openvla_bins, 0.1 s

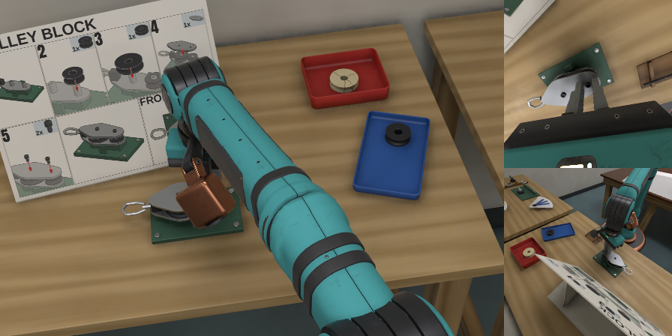R -74 33 1280, 6 67 74, 99 3 -10, 16. Base. Camera 1877, -6 -67 -74

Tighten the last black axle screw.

128 128 128 129 133 133 38 128 128 128
